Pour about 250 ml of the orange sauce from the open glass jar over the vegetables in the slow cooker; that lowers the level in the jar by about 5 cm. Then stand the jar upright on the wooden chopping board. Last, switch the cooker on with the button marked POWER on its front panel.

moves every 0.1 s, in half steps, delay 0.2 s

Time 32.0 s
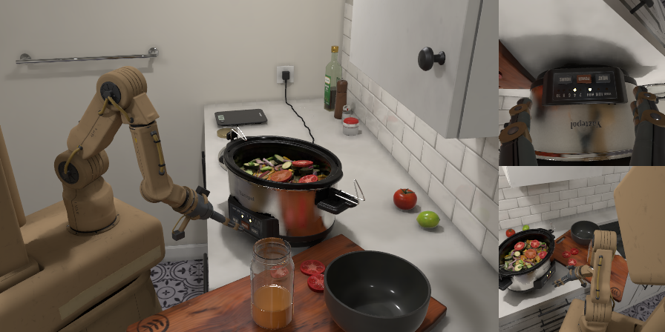C525 R478649497554567551432500573106t500436622i510563623m490563623e436559473

done
